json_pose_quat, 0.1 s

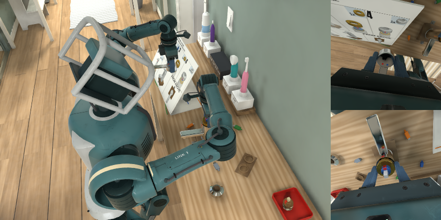R 395 144 140, 1 -1 -100, 1 100 -1, 48. L 288 388 263, -1 0 -100, 6 -100 0, 44. Base. Camera 163 -657 1062, 5 70 -71, 98 -16 -9
{"right": {"position": [0.395, 0.144, 0.140], "rotation": [0.005, 0.004, 1.000, -0.003], "gripper": 0.048}, "left": {"position": [0.288, 0.388, 0.263], "rotation": [0.002, -1.000, -0.028, 0.003], "gripper": 0.044}, "base": [0.000, 0.000, 0.000]}

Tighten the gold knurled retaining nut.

{"right": {"rotation": [0.004, 0.179, 0.984, -0.004], "gripper": 0.038}, "left": {"position": [0.288, 0.388, 0.264], "gripper": 0.034}}
